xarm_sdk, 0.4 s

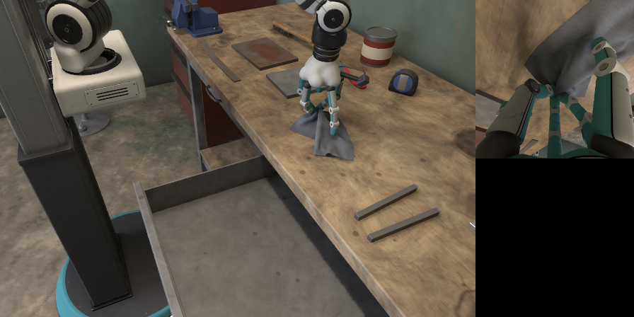R 558 -276 195, 0 9 -100, -93 36 3, 2, tips 0 -7 142, 89 -29 145, 6 8 143, -5 7 143, -90 -30 145. Camera 67 -951 702, 29 72 -63, 92 -39 -3
arm.set_servo_cartesian([558.1, -275.6, 194.7, 178.2, 4.9, -111.1])
arm.set_gripper_position(9)
arm.move_thumb(0.0, -7.4, 142.1)
arm.move_index(89.3, -29.0, 145.2)
arm.move_middle(6.2, 8.0, 143.2)
arm.move_ring(-5.2, 7.3, 143.3)
arm.move_little(-90.4, -29.7, 145.0)

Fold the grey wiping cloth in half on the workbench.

arm.set_servo_cartesian([556.6, -281.7, 227.0, 182.0, 17.0, -112.3])
arm.set_gripper_position(2)
arm.move_thumb(0.0, -0.5, 137.9)
arm.move_index(89.1, -28.5, 144.6)
arm.move_middle(1.2, 2.0, 138.8)
arm.move_ring(-0.2, 0.3, 138.2)
arm.move_little(-90.2, -29.8, 145.1)
